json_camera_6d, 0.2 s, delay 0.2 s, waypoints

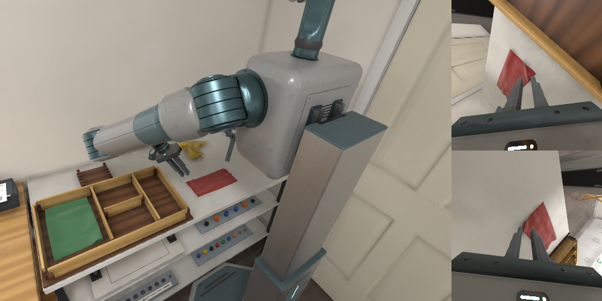R 10 49 1370, -28 96 -3, -1 -3 -100, 22. L -204 113 1226, 48 72 50, -87 31 39, 22. Base. Camera 855, 12 -82 -56
{"right": {"position": [0.010, 0.049, 1.370], "rotation": [0.961, 0.275, -0.017, -0.010, -0.030, -1.000], "gripper": 0.022}, "left": {"position": [-0.204, 0.113, 1.226], "rotation": [-0.122, 0.624, -0.772, -0.867, 0.312, 0.389], "gripper": 0.022}, "base": [0.000, 0.000, 0.000]}

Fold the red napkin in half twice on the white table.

{"right": {"position": [0.012, 0.043, 1.374], "rotation": [0.961, 0.275, -0.017, -0.010, -0.028, -1.000], "gripper": 0.022}, "left": {"position": [-0.197, 0.114, 1.226], "rotation": [-0.123, 0.624, -0.772, -0.867, 0.311, 0.390], "gripper": 0.010}, "base": [0.000, 0.000, -0.001]}
